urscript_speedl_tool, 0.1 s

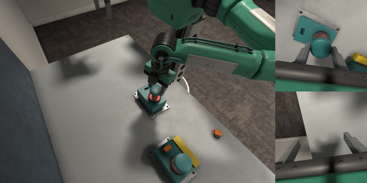R -170 361 748, 0 100 0, 60 0 -80, 110. L 82 490 362, 0 100 0, 73 0 -68, 53. Camera 621, 1 82 58, 100 -1 0

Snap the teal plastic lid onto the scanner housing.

speedl(in_tool([0.000, 0.000, 0.000, 0.00, 0.00, 0.00]), a=5) # right
rq_move(0) # right
speedl(in_tool([-0.003, -0.009, 0.010, 0.00, 0.00, 0.00]), a=5) # left
rq_move(156) # left
